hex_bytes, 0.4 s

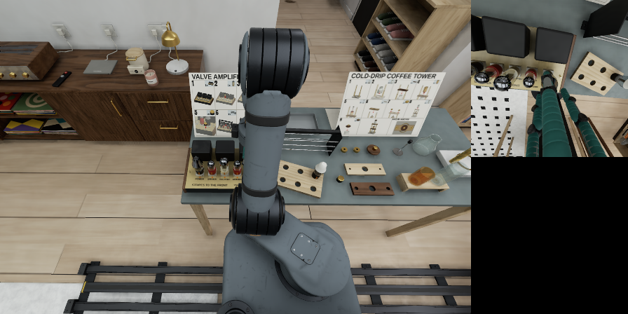R 59 669 408, 0 100 0, 63 0 78, 52. Base. Camera 829, 0 85 53, 100 0 0

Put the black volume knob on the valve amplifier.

7FC80263780080080096E800800800
